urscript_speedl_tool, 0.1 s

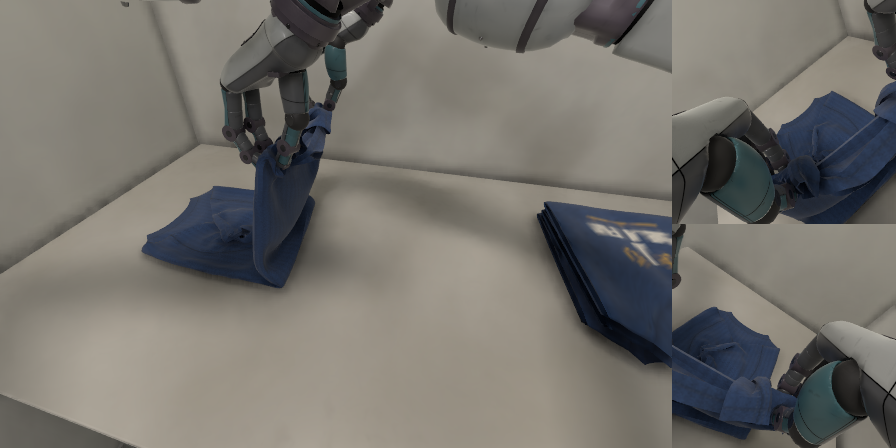R -30 174 554, 0 100 1, -97 0 26, 1, tips 22 50 152, 30 73 154, 6 70 153. L -85 174 358, 0 100 0, 92 0 -39, 4, tips 23 -49 151, 30 -73 154, 6 -74 154. Base. Head 0 40. Camera 1245, 0 64 77, 100 0 0

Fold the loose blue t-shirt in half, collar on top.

speedl(in_tool([0.002, -0.059, 0.020, 0.00, 0.00, 0.00]), a=5) # right
rq_move(254) # right
set_thumb([0.000, 0.000, 0.000]) # right
set_index([0.000, 0.000, 0.000]) # right
set_middle([-0.003, -0.009, -0.001]) # right
speedl(in_tool([0.010, 0.058, 0.021, 0.00, 0.00, 0.00]), a=5) # left
rq_move(255) # left
set_thumb([0.000, 0.000, 0.000]) # left
set_index([0.000, 0.000, 0.000]) # left
set_middle([0.000, 0.000, 0.000]) # left
set_base([0.000, 0.000, 0.00])
set_head([0.00, 0.00])
